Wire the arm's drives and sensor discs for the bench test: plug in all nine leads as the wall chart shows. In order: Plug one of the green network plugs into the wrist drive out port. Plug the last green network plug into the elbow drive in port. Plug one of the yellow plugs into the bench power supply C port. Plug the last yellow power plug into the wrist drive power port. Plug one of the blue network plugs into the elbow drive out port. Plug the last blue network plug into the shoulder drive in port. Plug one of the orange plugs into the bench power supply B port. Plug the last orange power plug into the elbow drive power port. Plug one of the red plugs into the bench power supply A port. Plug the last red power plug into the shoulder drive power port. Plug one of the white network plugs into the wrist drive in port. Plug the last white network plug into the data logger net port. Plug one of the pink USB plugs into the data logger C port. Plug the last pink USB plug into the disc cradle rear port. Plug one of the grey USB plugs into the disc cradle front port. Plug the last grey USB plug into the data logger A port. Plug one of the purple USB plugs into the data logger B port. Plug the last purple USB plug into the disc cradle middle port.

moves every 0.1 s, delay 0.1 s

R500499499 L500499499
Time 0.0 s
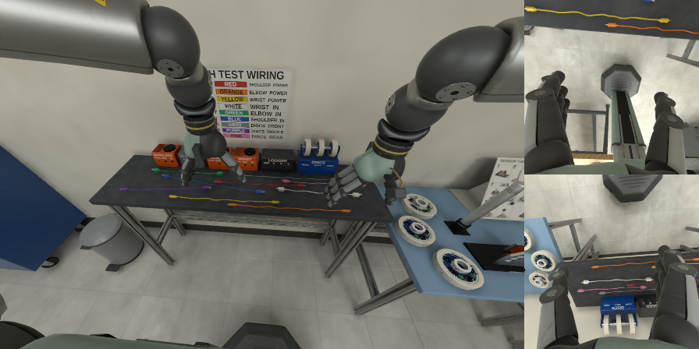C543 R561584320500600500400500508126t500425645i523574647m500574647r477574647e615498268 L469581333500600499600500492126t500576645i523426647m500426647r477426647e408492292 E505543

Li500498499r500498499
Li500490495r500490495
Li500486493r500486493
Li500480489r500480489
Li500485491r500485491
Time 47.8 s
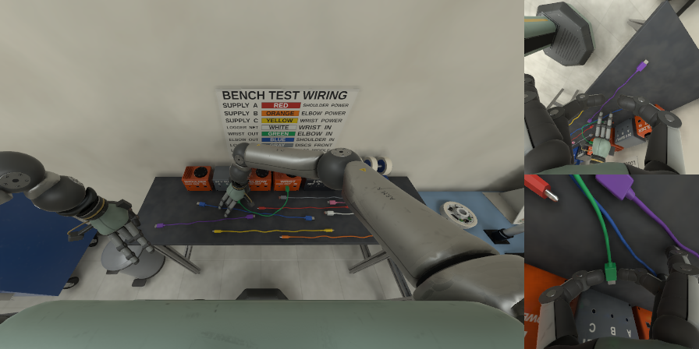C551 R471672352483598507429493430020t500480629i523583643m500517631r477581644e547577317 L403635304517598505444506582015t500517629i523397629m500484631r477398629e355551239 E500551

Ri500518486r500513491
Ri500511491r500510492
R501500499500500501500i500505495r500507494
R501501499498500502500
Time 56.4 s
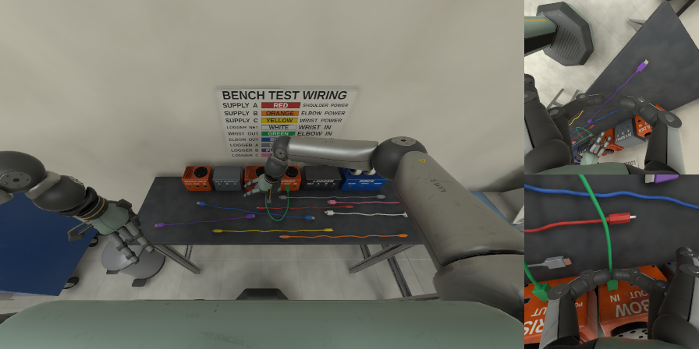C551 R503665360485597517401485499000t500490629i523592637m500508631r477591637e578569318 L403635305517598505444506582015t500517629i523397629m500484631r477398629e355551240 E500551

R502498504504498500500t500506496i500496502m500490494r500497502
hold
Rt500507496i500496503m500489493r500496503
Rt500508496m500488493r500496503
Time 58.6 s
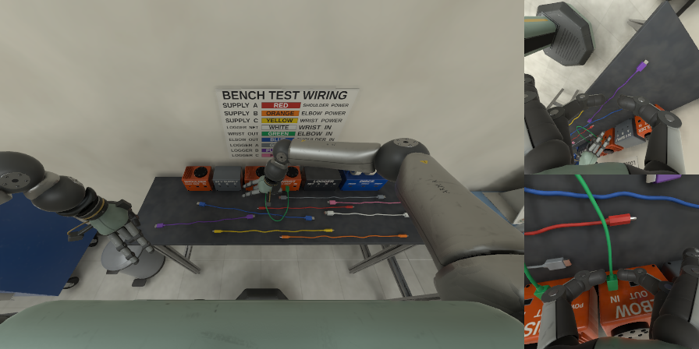C551 R503665359486597522401486498014t500483629i523600631m500515630r477598633e579570317 L403635304517598505444506582015t500517629i523397629m500484631r477398629e355551239 E500551

R501498499
R501492499499500498500e492492504
R500485497498499495500
R494478487497495494500
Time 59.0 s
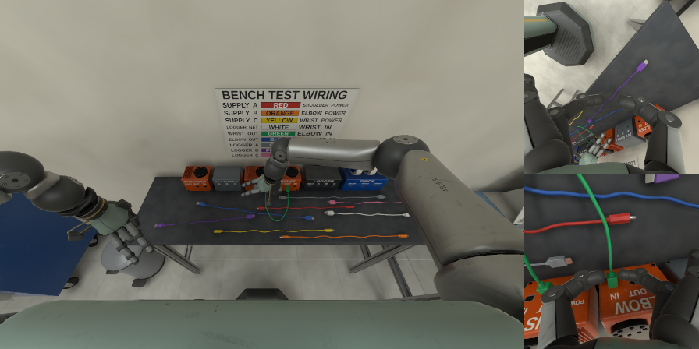C551 R503663358488597521401488498016t500483628i523602629m500516630r477602629e578568318 L403634304517598505444506582015t500517629i523397629m500484631r477398629e355551239 E500551

R486473477497491495500
R481474470499486497500
R479479465500483499500
R480486468500482500500
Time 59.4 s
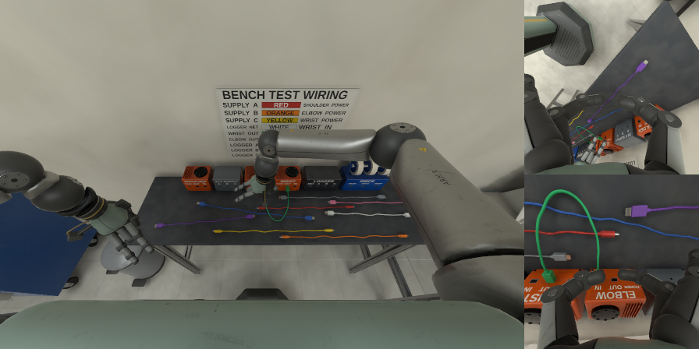C551 R497653348491598517402494482016t500483629i523602629m500516630r477602629e574562320 L403635304517598505444506582015t500517629i523397629m500484631r477398629e355551239 E500551

R481492473499481500500
R482497478499481500500
R483499482500482500500e487495502
R484500482500481500500e486495502
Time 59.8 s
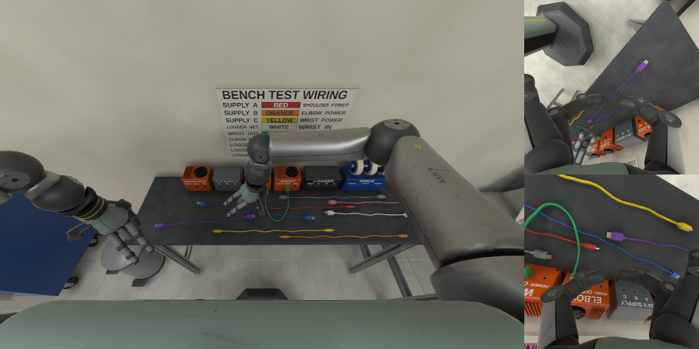C551 R489650337487598513410494456016t500483629i523602629m500516630r477602629e570560321 L403634304517598505444506582015t500517629i523397629m500484631r477398629e355551239 E500551

R484500482500481500500e488499501
R484500482500481500500
R484500482500481500500
R485501482500482500500
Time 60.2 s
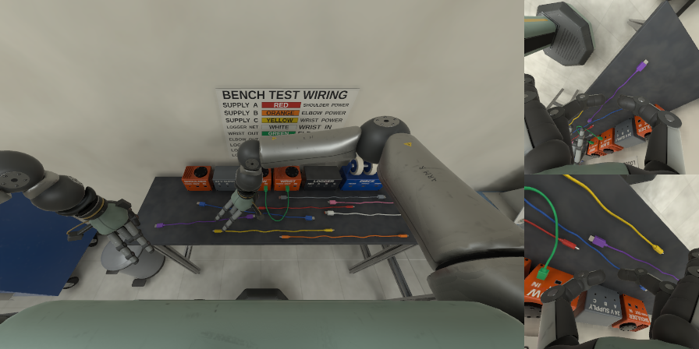C551 R481650330484598509427495432016t500483629i523602629m500516630r477602629e564559322 L403634304517598505444506582015t500517629i523397629m500484631r477398629e355551239 E500551

R484500482499481500500
R484501483499481500500
R484502484500482501500
R484504485500482501500
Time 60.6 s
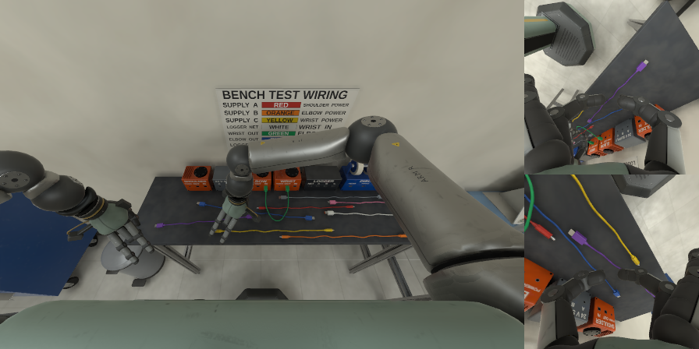C551 R474651322482598504449494414016t500483629i523602629m500516630r477602629e558559322 L403634304517598505444506582015t500517629i523397629m500484631r477398629e355551239 E500551

R484506487500481500500
R484511491500481500500
R484514494500481500500
R485517497500482500500
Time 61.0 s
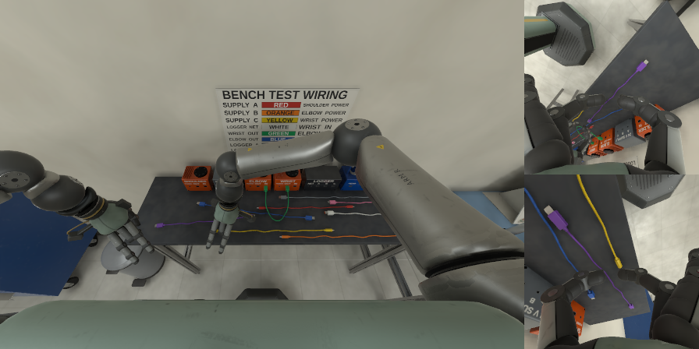C551 R466655318482598498476494403016t500483629i523602629m500516630r477602629e551560321 L403634305517598505444506582015t500517629i523397629m500484631r477398629e355551239 E500551

R486517499500483500500
R491513499500488500500
R494508498500493501500e489499498
R498504499501496501500e493499499
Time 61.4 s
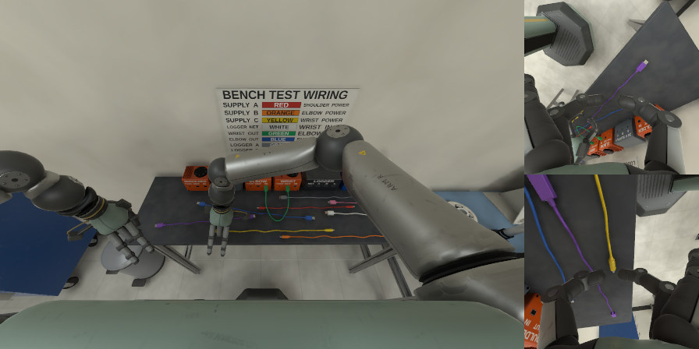C551 R461662317483598494497493400016t500483629i523602629m500516630r477602629e543563319 L403634304517598505444506582015t500517629i523397629m500484631r477398629e355551239 E500551

R499501499501498500500
hold
hold
hold
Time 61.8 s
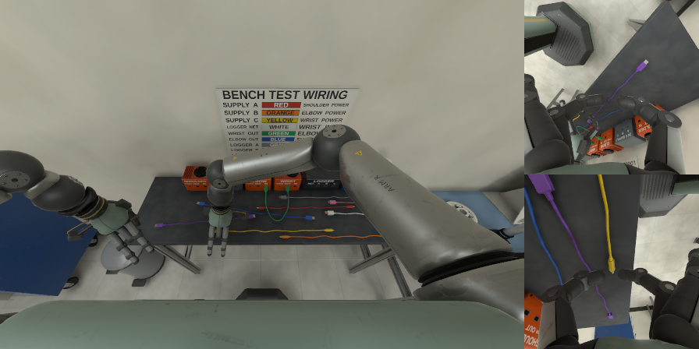C551 R460662317483598494500494400016t500483629i523602629m500516630r477602629e541562319 L403634305517598505444506582015t500517629i523397629m500484631r477398629e355551239 E500551

R501507498
R501515497500499501500
R501521497
R501521498
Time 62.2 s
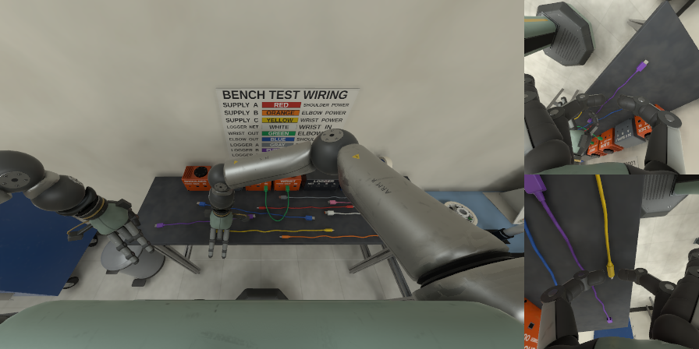C551 R460667317482598494501494400016t500483629i523602629m500516630r477602629e541564319 L403634304517598505444506582015t500517629i523397629m500484631r477398629e355551239 E500551

R501518497
R500511499500500500500
R501505499
hold
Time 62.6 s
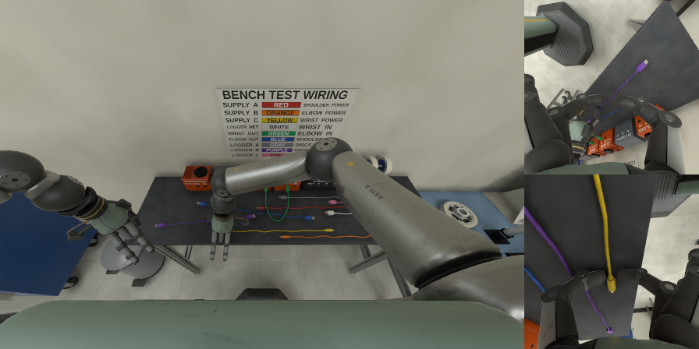C551 R460674316482598494501494400015t500483627i523602629m500516630r477602629e539569318 L403634305517598505444506582015t500517629i523397629m500484631r477398629e355551239 E500551

Rt500499502
hold
R501501498t500500502m500499500
R500501498t500504501m500495500
hold
R500500498m500495500
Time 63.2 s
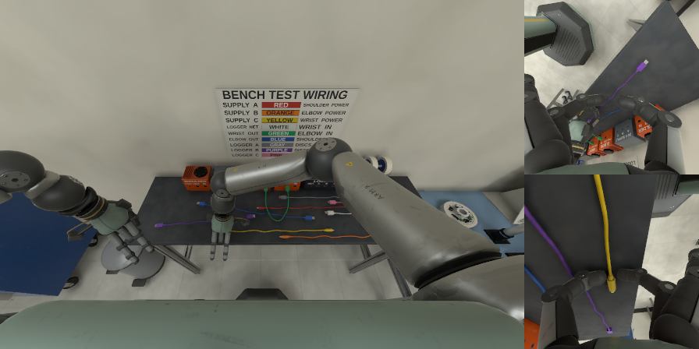C551 R459674317482598494501494400013t500484628i523602629m500515630r477602629e539569317 L403634305517598505444506582015t500517629i523397629m500484631r477398629e355551239 E500551

Rt500502501m500496500
Rt500502501m500496500
Rt500502501m500496500
Rt500498501m500498500
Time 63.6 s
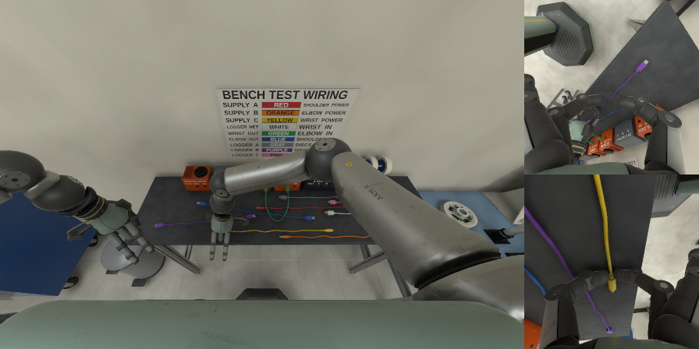C551 R459674316482598494501494400004t500488628i523602629m500509630r477602629e539569317 L403634305517598505444506582015t500517629i523397629m500484631r477398629e355551239 E500551

Rt500502499i500499502m500495497r500499501
Rt500506497i500497503m500489494r500496504
Rt500509496i500494505m500486491r500494505
Ri500494505r500493506
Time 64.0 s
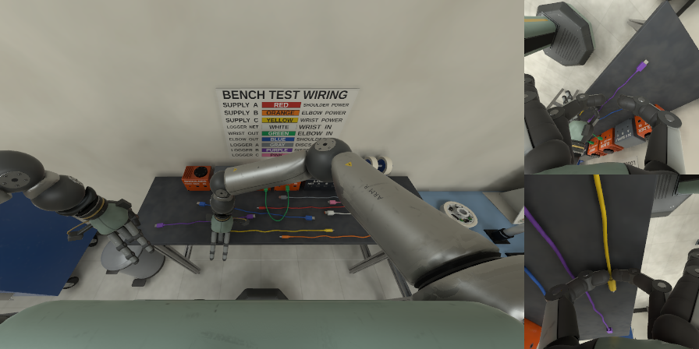C551 R459674316482598494501494400001t500488628i523602630m500507630r477602630e539569317 L403634305517598505444506582015t500517629i523397629m500484631r477398629e355551239 E500551

Rt500508496i500494505m500487492r500494505
Ri500494505r500494505
Rt500508496i500493505r500494505
Ri500493504m500486492
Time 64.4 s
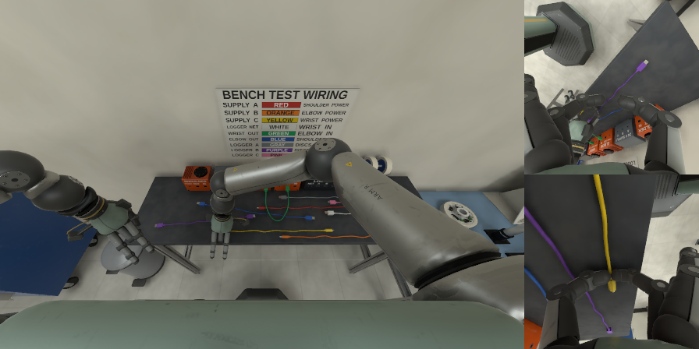C551 R459674316482598494501494400000t500489628i523595636m500506630r477594636e539569317 L403634305517598505444506582015t500517629i523397629m500484631r477398629e355551239 E500551

Ri500493504r500497502
Ri500493504
Ri500493504m500486491
Ri500493504r500501499
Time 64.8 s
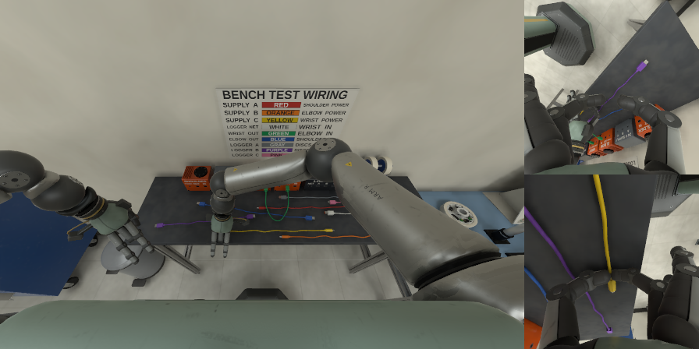C551 R459674316482598494501494400000t500489628i523586641m500506630r477588641e539569317 L403634305517598505444506582015t500517629i523397629m500484631r477398629e355551239 E500551

R501499499
R501492499
R501483500500501500500t500507496i500498501m500488492
R502475504500507500500t500505498m500492496
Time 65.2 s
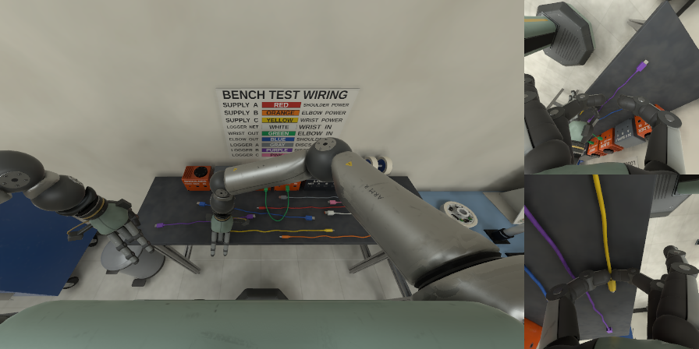C551 R459672316482598494501494400000t500489628i523580645m500506630r477585643e539569317 L403634304517598505444506582015t500517629i523397629m500484631r477398629e355551239 E500551

R503471507500513500500t500504499m500494497
R504474510500516500500i500499500
R504479511500518500500m500493496
R504484511500519500500t500504498i500501499m500494497r500506496
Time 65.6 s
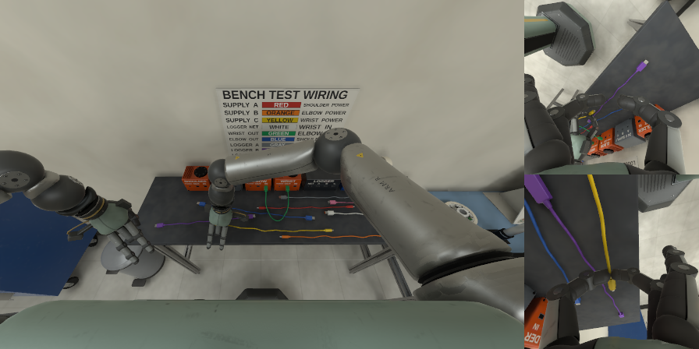C551 R460662319482598497484494401000t500489629i523579645m500507631r477584643e543564319 L403634305517598505444506582015t500517629i523397629m500484631r477398629e355551239 E500551

R504488510500518500500i500505498r500507495
R504492510501518500500i500506497r500508495
R504494510501519500500e501499500
R505496511500519500500i500504498r500506496e500499500
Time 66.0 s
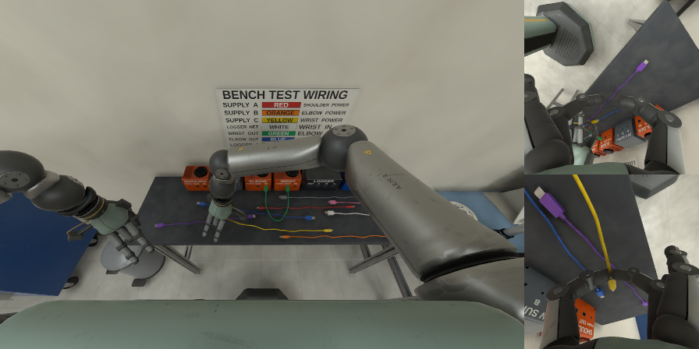C551 R461657324482598502458494410000t500489629i523582643m500507631r477587641e545563320 L403634304517598505444506582015t500517629i523397629m500484631r477398629e355551239 E500551

R505497511500518500500
R505499510500518500500
R505499510501519500500
R505500511501519500500
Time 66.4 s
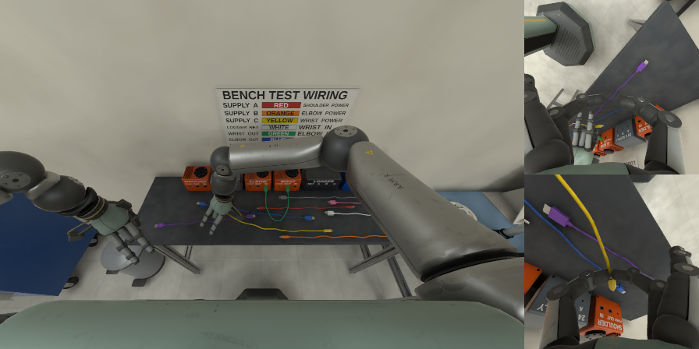C551 R463656330483598507434494425000t500489629i523586641m500507631r477592638e546564320 L403635304517598505444506582015t500517629i523397629m500484631r477398629e355551239 E500551

R505500512500519500500
R505502511500518500500
R506503512501518500500
R506504513501519500500
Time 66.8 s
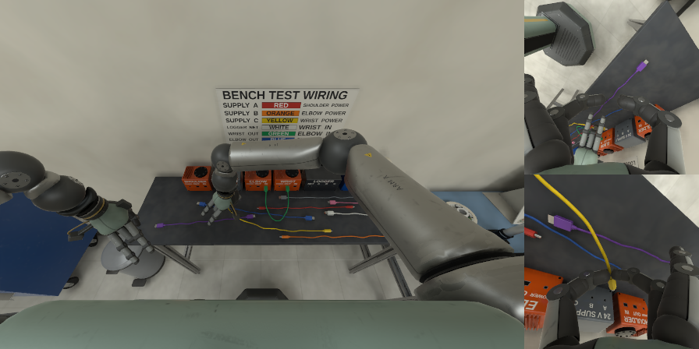C551 R465656335486598511416494447000t500489629i523586641m500507631r477593638e546566320 L403635304517598505444506582015t500517629i523397629m500484631r477398629e355551239 E500551

R506505513500518500500
R506506513500518500500
R506507514501519500500
R505509515501518501500
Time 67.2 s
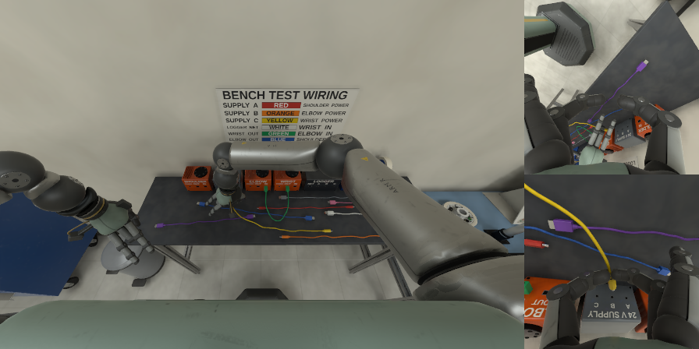C551 R467659342490598515404494473000t500489629i523586641m500507631r477593638e545568319 L403635304517598505444506582015t500517629i523397629m500484631r477398629e355551239 E500551

R505511514501517501500
R505511512501512500500
R503508507501507500500
R502505503500504500500
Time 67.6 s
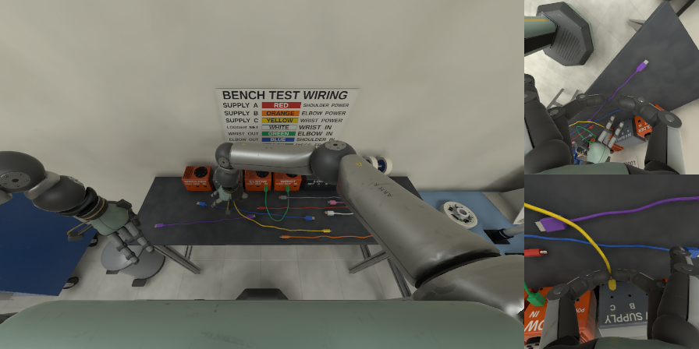C551 R469664348494598518400494496000t500489629i523586641m500507631r477593638e542572317 L403635304517598505444506582015t500517629i523397629m500484631r477398629e355551239 E500551

R501502501
R501500500
hold
hold
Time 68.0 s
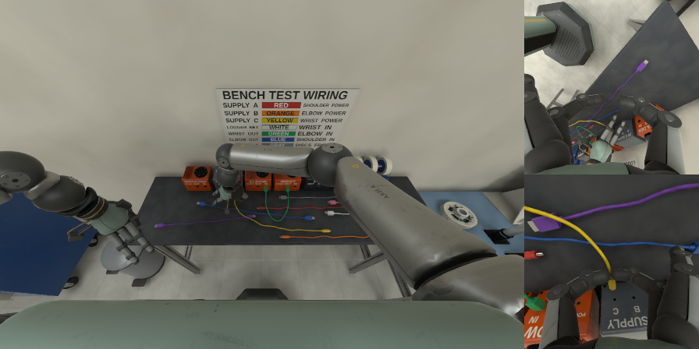C551 R469666350494598518400494500000t500489629i523586641m500507631r477593638e541573317 L403635304517598505444506582015t500517629i523397629m500484631r477398629e355551239 E500551

R501499504501501500500
R500498510
R500498513501501501500
R500498513
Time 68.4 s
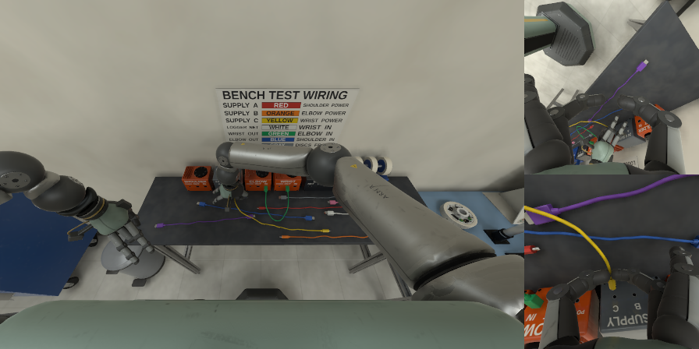C551 R469665353494598519400494501000t500489629i523586641m500507631r477593638e540572317 L403635304517598505444506582015t500517629i523397629m500484631r477398629e355551239 E500551

R501498511
R501498508
R501498506
R501498506m500493496r500501499
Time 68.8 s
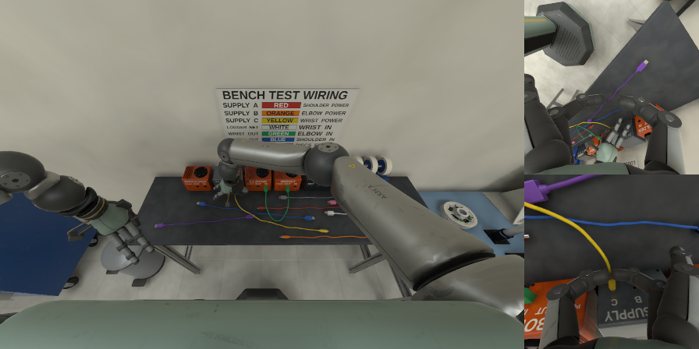C551 R468665357494598519400493501000t500489629i523586641m500507631r477593638e539572317 L403635304517598505444506582015t500517629i523397629m500484631r477398629e355551239 E500551

Rt500505497m500492495
R502499505
Rt500506497m500491494r500501499
Rm500490494
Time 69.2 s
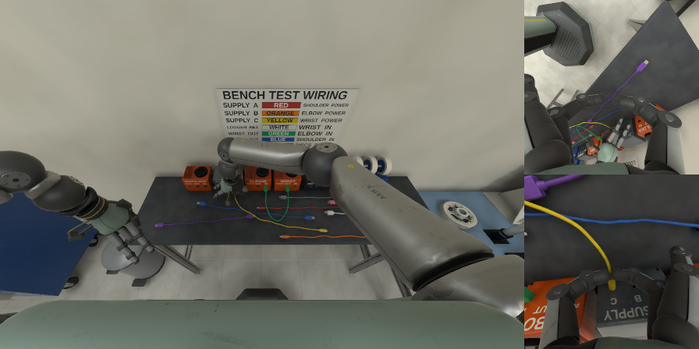C551 R468665358494598519400493501000t500489629i523586641m500507631r477590639e538572317 L403635305517598505444506582015t500517629i523397629m500484631r477398629e355551240 E500551

Rt500507496m500489493r500503498
R502498506503500500500
R502498508504500500500t500508495i500499500m500488492r500503498
R503496510499499500500
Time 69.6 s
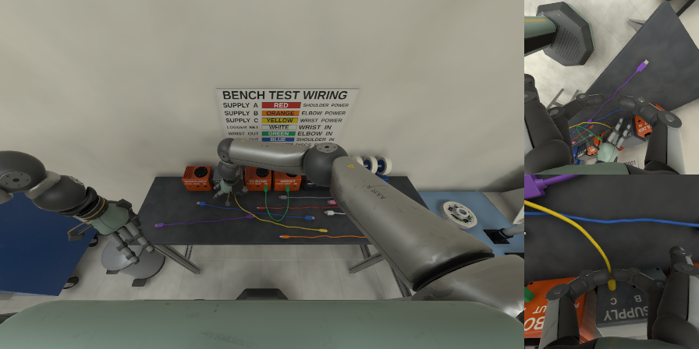C551 R468665358494598520400494500000t500489629i523586641m500507631r477592638e538572317 L403635305517598505444506582015t500517629i523397629m500484631r477398629e355551240 E500551

R504495511494498500500t500509495i500498501m500486491r500499500
R501496508497502500500i500496502r500499501
R500497508502506500500t500509494i500495502m500485490r500499501
R502498508504503500500t500510494i500495502r500495503
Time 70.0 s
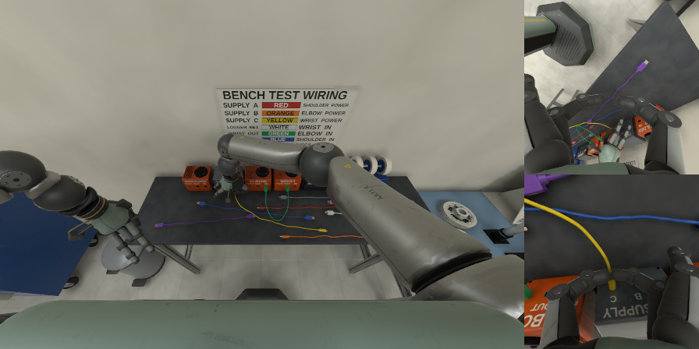C551 R468665360494599516400494501000t500489629i523583643m500506631r477591639e536571317 L403635305517598505444506582015t500517629i523397629m500484631r477398629e355551240 E500551

R503498508503499501500m500485489r500497502
hold
Ri500498501
hold
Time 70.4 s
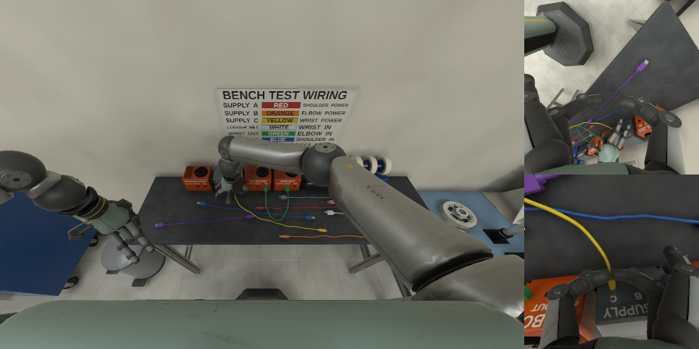C551 R468665360493598518400493501000t500489629i523579644m500506631r477586642e537572317 L403635305517598505444506582015t500517629i523397629m500484631r477398629e355551240 E500551

hold
R502498505e495495501
R502499502
R502499499
R502500496
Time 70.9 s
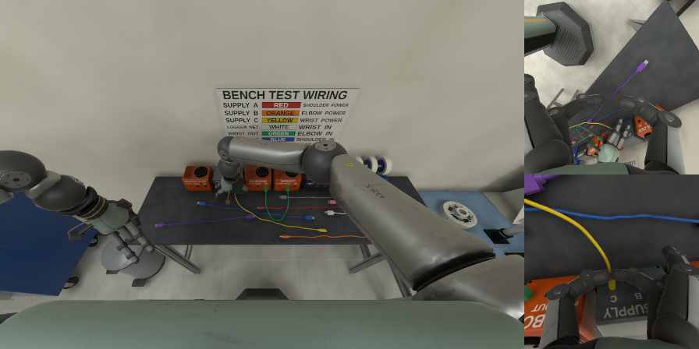C551 R468665359493598519400493501000t500489629i523578645m500506631r477586642e537570317 L403635305517598505444506582015t500517629i523397629m500484631r477398629e355551240 E500551

hold
R501499496
hold
hold
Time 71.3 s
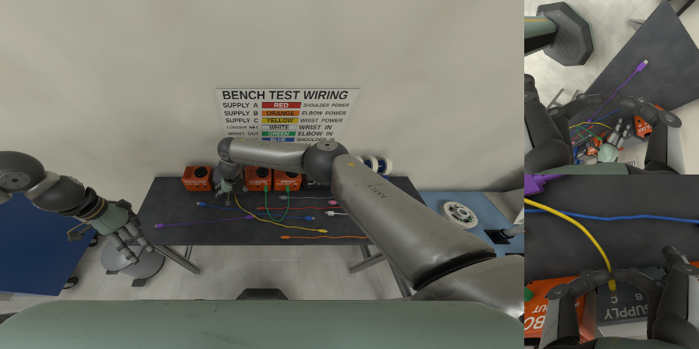C551 R469665358494598519400493501000t500490629i523578645m500506631r477586642e538571316 L403635304517598505444506582015t500517629i523397629m500484631r477398629e355551239 E500551

R501499497 Lt500502500m500498500
Rt500506496i500506497m500490493r500506496
Rt500499498i500517491m500501497r500515489
Rt500494500i500520488m500508499r500512491
Rt500493500i500516490m500509500r500506495
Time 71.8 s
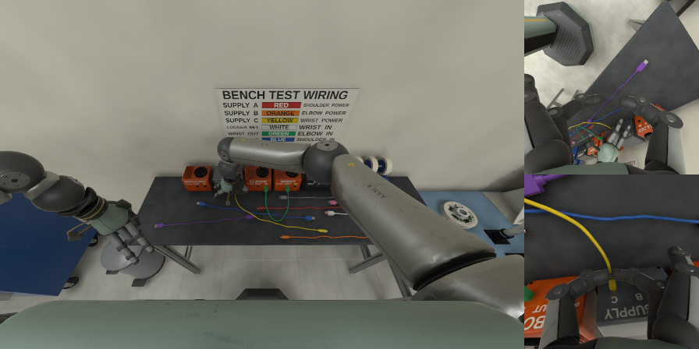C551 R469665358494598519400493501001t500489628i523589640m500508630r477594637e538571316 L403635304517598505444506582018t500519629i523397629m500483631r477398629e355551239 E500551

Rt500493501i500510492m500508501r500504497
Rt500497501i500506495r500504496
Rt500499500i500503497m500501500r500505496
R501498499i500503497 L503499499
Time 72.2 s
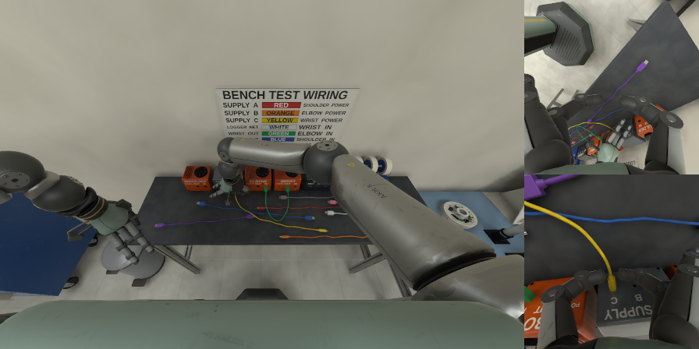C551 R469665358494598519400493501015t500483629i523601631m500516631r477597634e538571317 L403635304517598505444506582019t500519629i523397629m500482631r477398629e355551239 E500551

R501491498r500504497 L511500500500502500500
R503482496500499499500i500503497r500504496 L521501501500503500500
R511475486499495499500 L532502502500505500500
R520472475499490500500r500504496e531480511 L541503503500506500500
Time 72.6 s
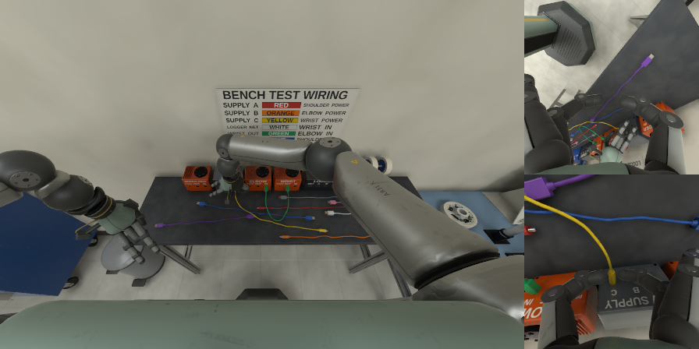C551 R470660357494598518400494500015t500483629i523600631m500516631r477599632e539569317 L409635305518598504446506584019t500519629i523397629m500482631r477398629e356551243 E500551

R530474469499488500500r500502498e541474511 L549504504500507500500
R538477466499487500500e545470509 L553504504500508500500e513495554
R544483469499487500500e549477504 L554504504500508500500e519493556
R550487474499488500500e553487499 L553504504500508500500
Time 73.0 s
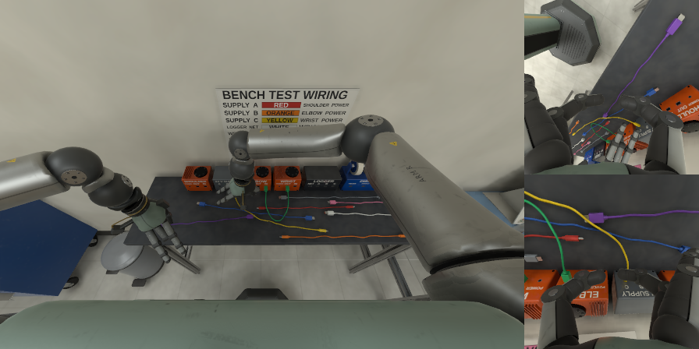C551 R483650344491598517402494482015t500483629i523600631m500516631r477598633e556558322 L430637307518598502456506590019t500519629i523397629m500482631r477398629e359549262 E500551

R553491478499489500500r500502498e555492495 L553505504500508500500
R554492481499490500500e554493491 L554505505500508499500
R555493481499490500500e555494486 L554505504500508499500
R553491482499490500500e555492482 L553503504501508500500
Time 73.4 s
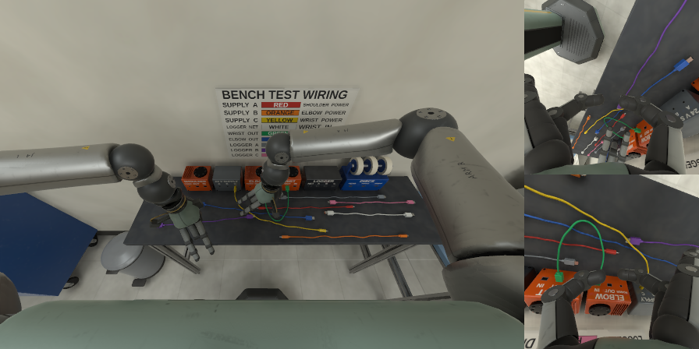C551 R505646335488598515406494466015t500483629i523600631m500516631r477596635e581553319 L453640309518598499467507594019t500519629i523397629m500482631r477398629e371548287 E500551

R553493481499490500500e553491478 L554505504501508500500
R553493481500491499500e552493475 L553505503500508500500
R553492482500491499500e551494469 L552504504500508499500
R553491482499490500500 L553504504500508499500
